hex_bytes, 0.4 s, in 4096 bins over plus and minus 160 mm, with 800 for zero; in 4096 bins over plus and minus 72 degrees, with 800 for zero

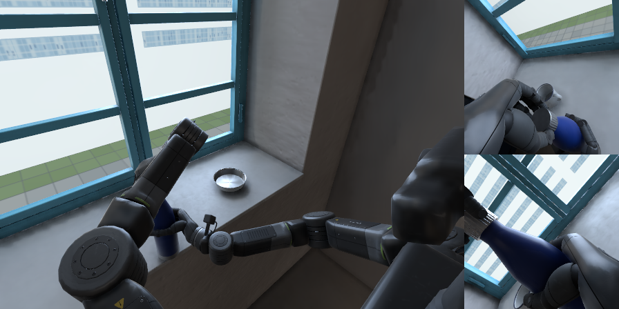R -225 588 534, -99 2 -12, -12 -1 99, 50, tips 16 7 125, 21 74 124, 4 68 125, -13 73 122, -29 93 108. L -202 460 539, -2 100 7, 100 3 -9, 32, tips 14 -22 124, 21 -68 126, 4 -69 125, -12 -63 122, -28 -65 109. Camera 726, 1 53 85, 100 -2 0

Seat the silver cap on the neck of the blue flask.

8037FF7FA800800800A377F17FE80080080080080480F80180080080080C7B08107ED81384F7D07A47FFD26800800800800800800800800800800800800800800800
